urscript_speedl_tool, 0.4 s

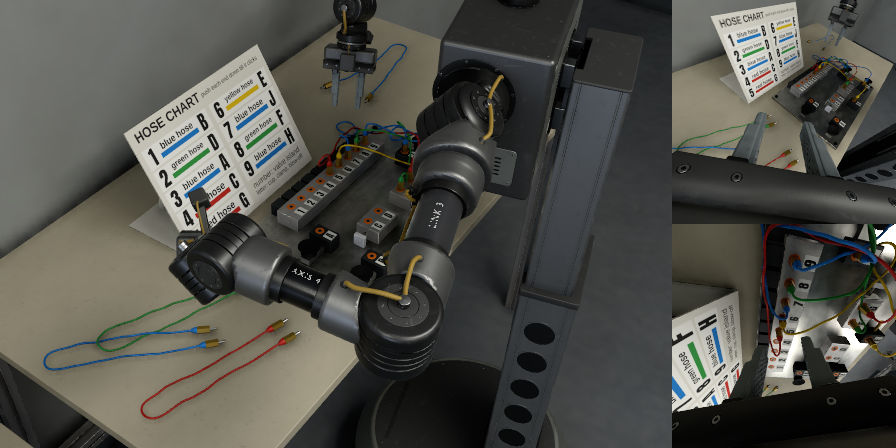R 36 1046 1572, -7 94 -33, 98 0 -20, 40. L -163 904 977, 1 50 87, 100 0 -2, 40. Base. Camera 1232, 1 67 74, 100 -1 0

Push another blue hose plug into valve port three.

speedl(in_tool([0.136, 0.015, -0.044, -0.22, 0.51, -1.06]), a=5) # right
rq_move(161) # right
speedl(in_tool([0.000, 0.000, 0.000, 0.00, 0.00, 0.00]), a=5) # left
rq_move(161) # left
set_base([0.000, 0.000, 0.000])
